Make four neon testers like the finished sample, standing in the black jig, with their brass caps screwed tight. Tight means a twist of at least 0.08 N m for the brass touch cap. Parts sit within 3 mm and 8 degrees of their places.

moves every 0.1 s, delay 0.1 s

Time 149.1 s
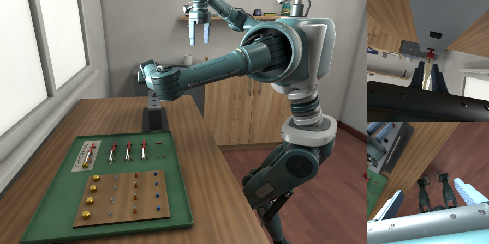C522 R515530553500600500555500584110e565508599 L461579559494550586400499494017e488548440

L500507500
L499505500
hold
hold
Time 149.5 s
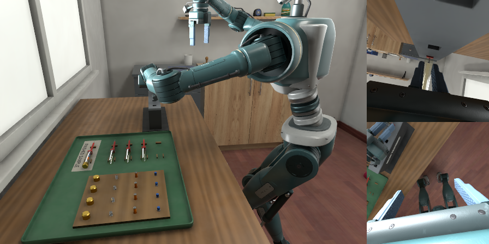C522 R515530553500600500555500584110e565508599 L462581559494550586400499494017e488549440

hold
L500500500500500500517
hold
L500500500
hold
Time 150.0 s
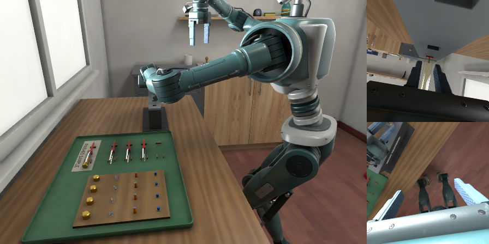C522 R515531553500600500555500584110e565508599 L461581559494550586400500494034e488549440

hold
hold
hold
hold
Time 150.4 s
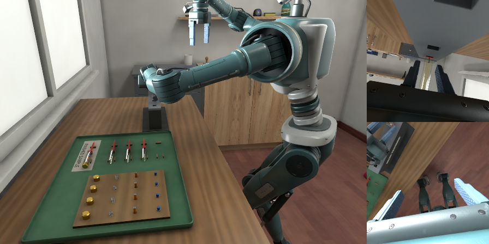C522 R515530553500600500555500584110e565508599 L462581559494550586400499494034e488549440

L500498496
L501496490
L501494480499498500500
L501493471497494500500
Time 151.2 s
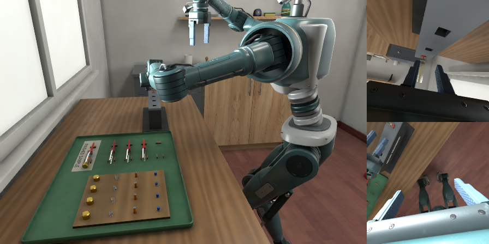C522 R515530553500600500555500584110e565508599 L462578542476560576405500470034e491544426

L497499470489474495500
L499499469490475494500
L500499468490475493500
L500499468490475492500
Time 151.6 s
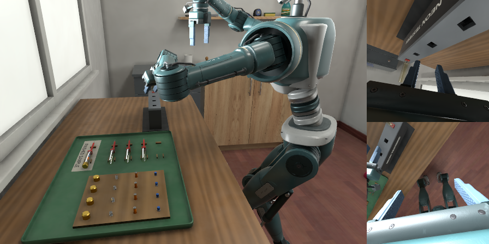C522 R515531553500600500555500584110e565508599 L461578528456573552423500436034e491542424

L501500468491475491500
L502500469492475490500
L503500468493475489500
L505500468494475488500e498491502
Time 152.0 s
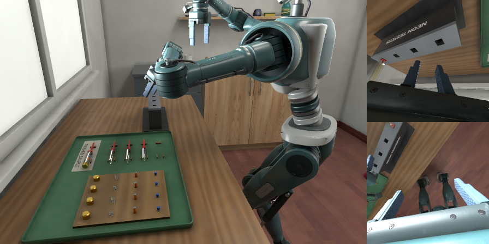C522 R515531553500600500555500584110e565508599 L462577513453584526452500412034e491540424

L505499468494475488500e498488500
L504498469496475488500e500491498
L504499470497475487500e501494496
L505501471498475487500
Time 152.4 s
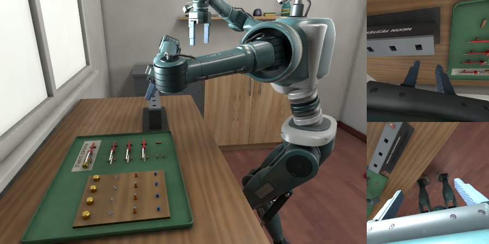C522 R515530553500600500555500584110e565508599 L464577499464593504489500401034e491536423

L506501472500475487500
L505500472501475487500
L504502473502476488500
L503503474503476488500
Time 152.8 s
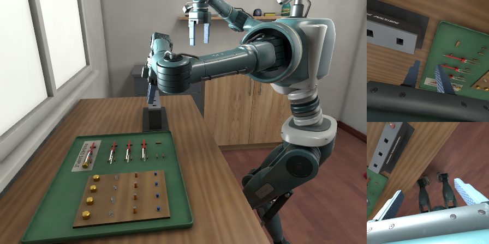C522 R515530553500600500555500584110e565508598 L466577487483598496527500404034e493535417

L503504474504475489500
L503506474505475489500
L503507475506476490500
L502507476507476490500
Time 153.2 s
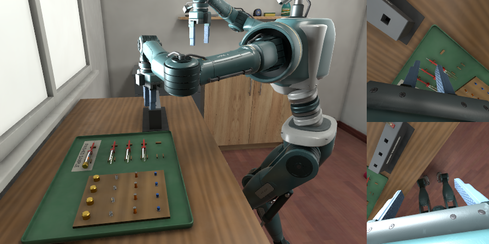C522 R515530553500600500555500584110e565508599 L468580475500600500561500420034e499534408

L500508477509475491500
L499509477509475492500
L500509477510475493500
L499509477511475494500
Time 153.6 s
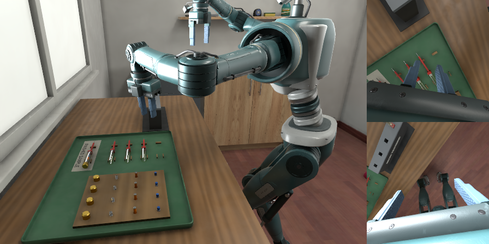C522 R515531553500600500555500584110e565508599 L468584465510598517586500449034e509531397

L498510477511476495500
L496510477511476496500
L495509478511475497500
L495509479511476498500
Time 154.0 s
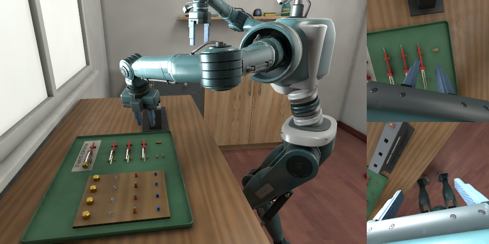C522 R515531553500600500555500584110e565508599 L467588455506593536599500485034e521524388

L496509482511478500500
L497509487509482501500
L498512490507487500500
L499516493503494500500
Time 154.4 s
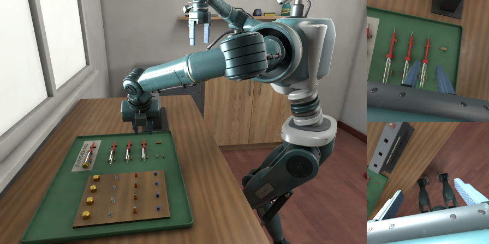C522 R515530553500600500555500584110e565508599 L465592449494587549599500513034e529519384

L499516494
L500512498500500500500
L500506500
hold
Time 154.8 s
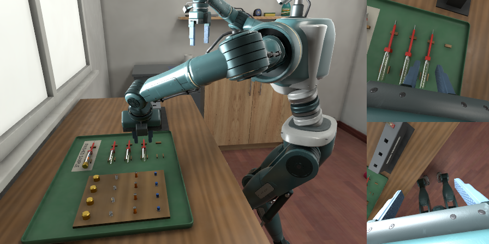C522 R515530553500600500555500584110e565508599 L465598448493587549599500514034e528519385

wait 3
L500500500
hold
hold
L500505500
L500511499
L500516499
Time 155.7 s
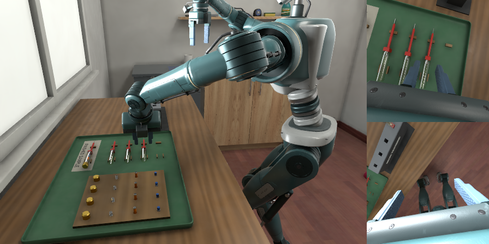C522 R515530553500600500555500584110e565508598 L465600448493587549599500514034e527520385

L500518499
L499516499
L500513499
L500508500
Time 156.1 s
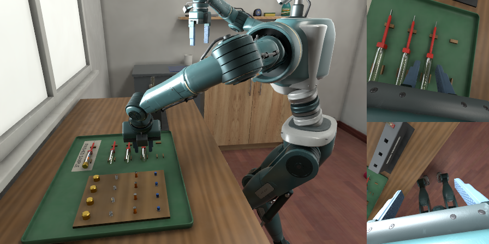C522 R515530553500600500555500584110e565508598 L465607447493587549599500514034e525522386

L500504500500500500466
hold
hold
hold
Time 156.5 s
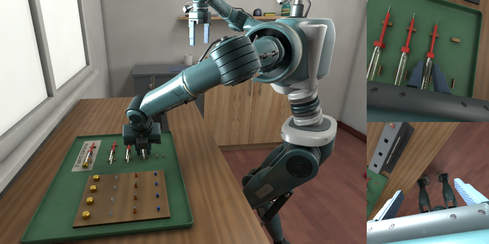C522 R515530553500600500555500584110e565508599 L465608447493587549599500514018e524522386

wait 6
L500499500
L500493500
L500485501
L501475503498503500500
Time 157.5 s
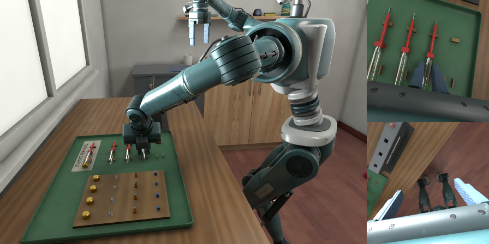C522 R515531553500600500555500584110e565508598 L465606447493587549599500514017e526521386

L501469506496508500500
L501469509492516500500
L502474512489523500500
L502477514488525501500
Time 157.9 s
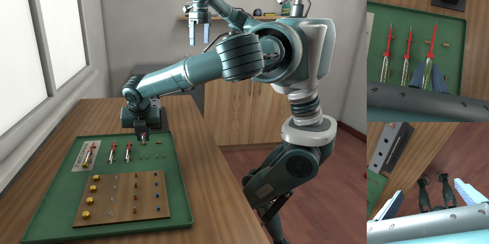C522 R515530553500600500555500584110e565508598 L465593450501591542600501497017e523522387

L502477514488525502500
L502477514488525503500
L501478514488525504500
L500478514489525506500
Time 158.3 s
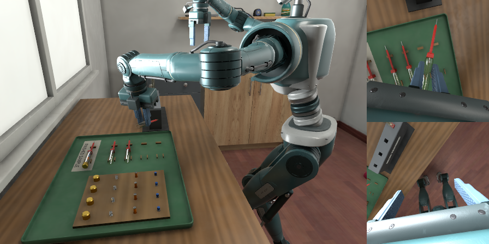C522 R515530553500600500555500584110e565508598 L466583456510597522591500459017e514528393

L499477514490525507500e478508518
L498477514490525507500e479504519
L497477516491525508500
L497480517492525509500
